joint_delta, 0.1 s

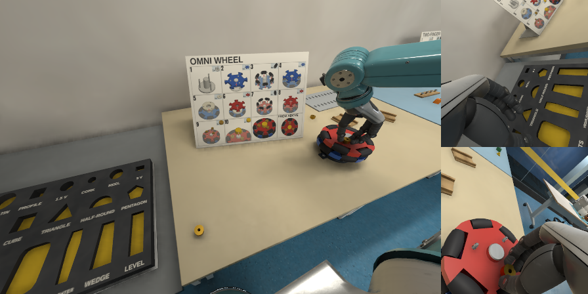R joints 4 115 6 115 91 -109 150, 366 -519 89, -2 -3 -100, -57 -82 4, 15, tips 15 31 124, 23 61 125, 7 61 124. L joints -28 79 83 130 111 -88 1, 362 361 173, 0 0 -100, -82 58 0, 31, tips 15 -24 125, 24 -70 126, 6 -70 125. Torso joints 178. Base. Head -23 44. Camera 201 -31 383, 66 -27 -70, -38 -92 0

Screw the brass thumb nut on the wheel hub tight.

R423607468386675557615486t503512497i499496499m500496498 L502501503501502498503499t500500500m500501500 T499 B500500500 E501500
